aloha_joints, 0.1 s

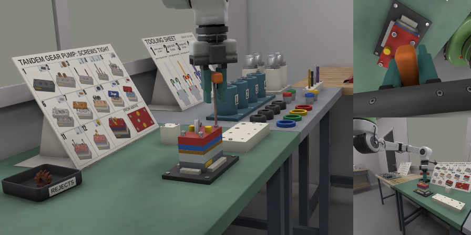R joints -12 96 104 112 -90 -75 154, 622 -266 996, 1 0 -100, -96 -28 -1, 21. Torso joints 476. Base. Camera 612 724 1169, 10 -97 -21, -99 -8 -6
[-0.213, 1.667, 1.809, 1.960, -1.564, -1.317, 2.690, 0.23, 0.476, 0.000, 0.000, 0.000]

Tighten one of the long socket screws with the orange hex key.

[-0.215, 1.660, 1.803, 1.965, -1.558, -1.324, 2.918, 0.00, 0.476, 0.000, 0.000, 0.000]
